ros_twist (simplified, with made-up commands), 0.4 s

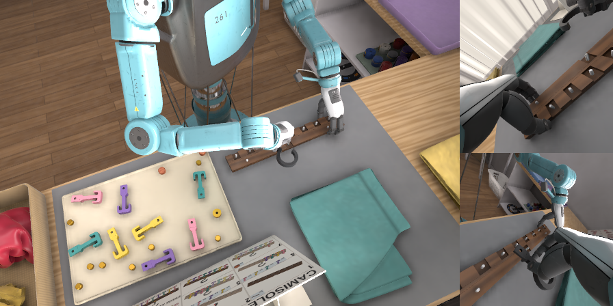R 431 -160 80, -1 0 -100, 20 98 0, 0, tips 15 38 122, 17 58 124, 7 45 63. L 487 43 17, 0 0 -100, -88 47 0, 50, tips 16 -15 124, 21 -79 125, 4 -80 125. Base. Camera 651 -587 880, -34 35 -87, 77 63 -5

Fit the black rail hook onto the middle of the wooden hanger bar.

right_twist: {linear: {x: 0.049, y: 0.075, z: -0.034}, angular: {x: 0.00, y: 0.00, z: -0.52}}
right_gripper: {position: 0.000}
right_thumb: {thumb_x: 0.000, thumb_y: 0.000, thumb_z: 0.000}
right_index: {index_x: 0.000, index_y: 0.000, index_z: 0.000}
right_middle: {middle_x: 0.000, middle_y: 0.000, middle_z: 0.000}
left_twist: {linear: {x: 0.000, y: 0.000, z: 0.000}, angular: {x: 0.00, y: 0.00, z: 0.00}}
left_gripper: {position: 0.035}
left_thumb: {thumb_x: 0.000, thumb_y: 0.000, thumb_z: 0.000}
left_index: {index_x: 0.000, index_y: 0.000, index_z: 0.000}
left_middle: {middle_x: 0.000, middle_y: 0.000, middle_z: 0.000}
cmd_vel: {linear: {x: 0.000, y: 0.000}, angular: {z: 0.000}}
